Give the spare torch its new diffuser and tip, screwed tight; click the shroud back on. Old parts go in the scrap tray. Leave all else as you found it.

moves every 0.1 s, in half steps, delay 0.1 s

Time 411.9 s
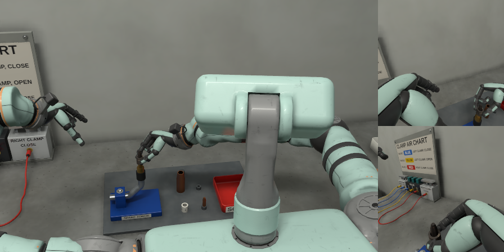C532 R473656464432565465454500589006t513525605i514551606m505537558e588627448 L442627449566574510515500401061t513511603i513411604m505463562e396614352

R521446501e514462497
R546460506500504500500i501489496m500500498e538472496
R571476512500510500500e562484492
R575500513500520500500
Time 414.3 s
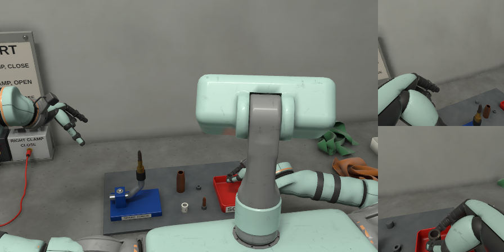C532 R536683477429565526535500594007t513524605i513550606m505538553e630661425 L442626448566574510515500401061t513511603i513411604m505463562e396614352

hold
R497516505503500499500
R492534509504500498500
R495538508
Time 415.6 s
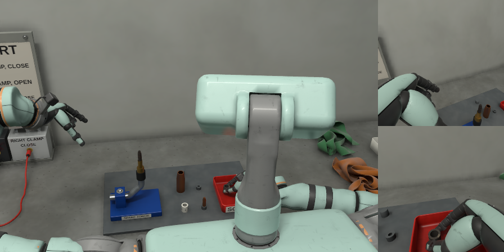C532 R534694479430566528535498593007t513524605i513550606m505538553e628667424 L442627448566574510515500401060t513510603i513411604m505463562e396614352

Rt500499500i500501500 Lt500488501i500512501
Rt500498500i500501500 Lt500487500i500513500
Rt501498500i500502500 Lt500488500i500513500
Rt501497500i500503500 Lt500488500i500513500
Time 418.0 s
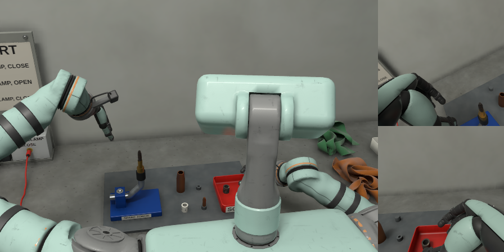C532 R544676469426566513516499599025t513513604i513566605m505537562e632678409 L458632456534594506526497404015t512480605i513441605m505463563e399616377

R546476444499464502500 L551512524493492533500
R546476444497464501500 L550518522494492532500
R546476444497462501500 L546528520493492529500
R546476444499462502500 L538538515494492525500
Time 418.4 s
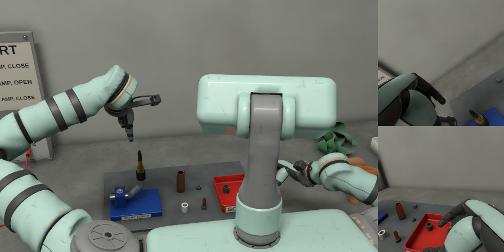C532 R554671456425566491488500599025t513513604i513566605m505537562e650662399 L469637462510600502533499406015t512480605i513441605m505463563e409611396

R546476444499464502500 L522544507497496515500
R541476448499466502500 L509538501
R534478455499470502500 L499518497502500501500
R524482466499478502500 L497502498
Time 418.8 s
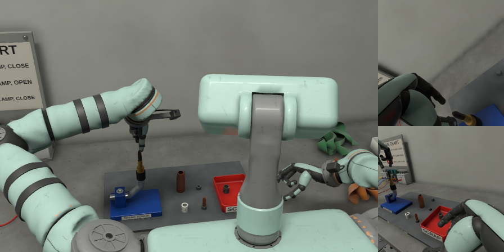C532 R564667444429565472463500593025t513513604i513566605m505537562e660643388 L473646464500600500536500407015t512480605i513441605m505463563e416610404

R514490483499488502500 L498498499500500500500
hold
hold
hold
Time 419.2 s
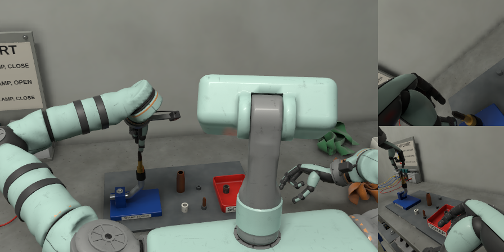C532 R567665440431564467456500590025t513513604i513566605m505537562e661643384 L473646464500600500536500407015t512480605i513441605m505463563e416610404

hold
hold
R496498495 L498496496
hold
L497498498
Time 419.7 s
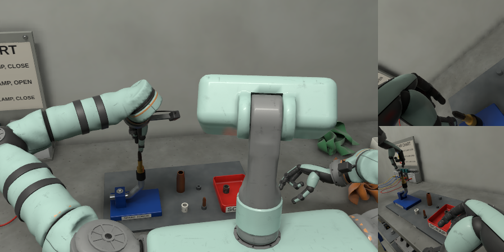C532 R566665440431564466456500590025t513513604i513566605m505537562e661643384 L473646464500600500536500407015t512480605i513441605m505463563e416610404

hold
hold
L500516496
R499496497 L502534497500502500500
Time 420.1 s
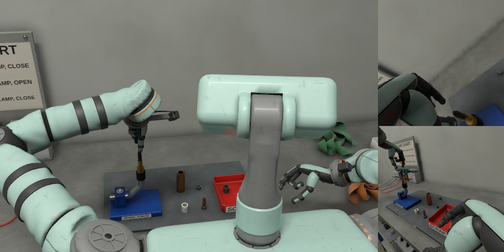C532 R566665440431564466456500590025t513513604i513566605m505537562e661643384 L472647464500600500536500407015t512480605i513441605m505463563e416610404

L501536498
L499528497
L498514496
L499502497
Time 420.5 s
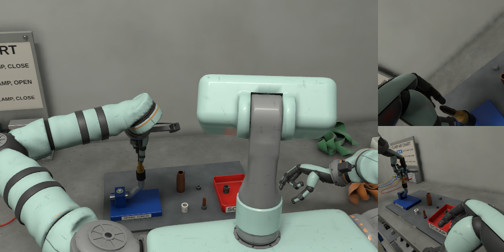C532 R566665440431564466456500590025t513513604i513566605m505537562e661643384 L473654463500600500535500406015t512480605i513441605m505463563e415614405

hold
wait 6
Lt500493500i500506500
hold
Li500506500
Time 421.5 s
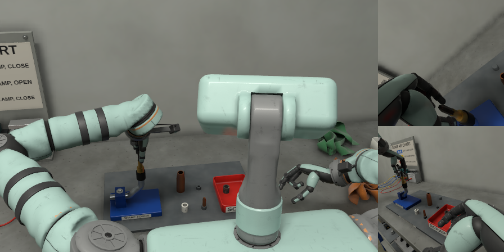C532 R566665440431564466456500590025t513513604i513566605m505537562e661643384 L473654463500600500535500406014t512480605i513441605m505463563e415615405

Lt500494500i500506500
Lt500495500i501506500
Lt500495500i501506500
Lt500494500
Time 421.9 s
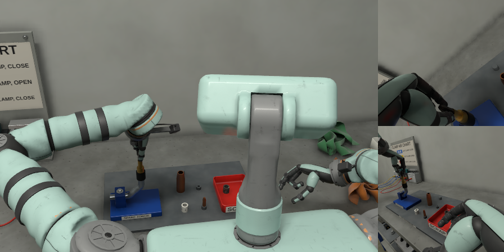C532 R566665440431564466456500590025t513513604i513566605m505537562e661643384 L473654463500600500535500406001t512471605i513450606m505463563e415615405

Lt500498499i500504499
Lt501494497i501508497m500500498
Lt501491496i502511496m500500497
L499498497500476500500
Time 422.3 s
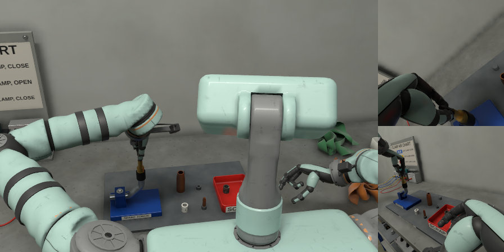C532 R566665440431564466456500590025t513513604i513566605m505537562e661643384 L473654463500600500535500406000t512469605i513451606m505463562e415615405

L499498497500432500500m500500497e548444533
Re499502502 L501498498500404500500m500500497e577410540
L501496498500394500500e589414538
L499496497500392500500m500500497e589438536
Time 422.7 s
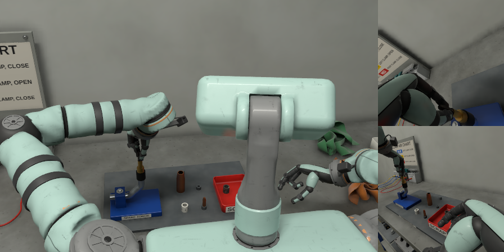C532 R566665440431564466456500590025t513513604i513566605m505537562e661643384 L473655464500600500572500430000t512469604i514452606m505463559e425604410

L498496496499392502500
L498496496501392503500e575484531
L498496496502394501500t503491498m500500498e565490525
L498496496500394500500
